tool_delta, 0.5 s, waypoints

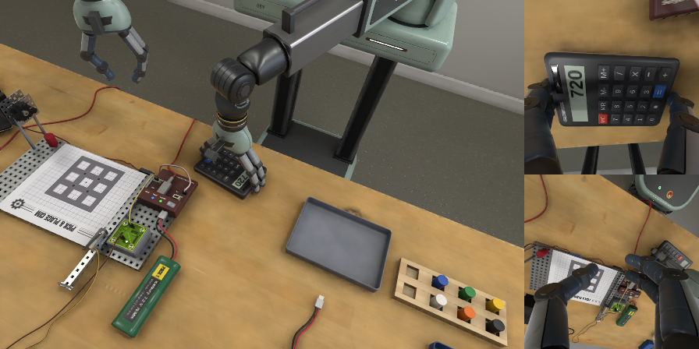R -242 410 555, 7 100 -3, 99 -6 8, 34, tips 0 -26 145, 12 25 147, -12 25 146. L -19 593 471, 0 100 0, -84 0 55, 126, tips 0 81 142, 12 -78 144, -12 -78 144. Camera 605, 7 79 61, 100 -9 0

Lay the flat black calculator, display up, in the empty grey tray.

R500500500500500501501t500500500i500500500m500500500 L501492464501500500500t500484506i500511504m500511504
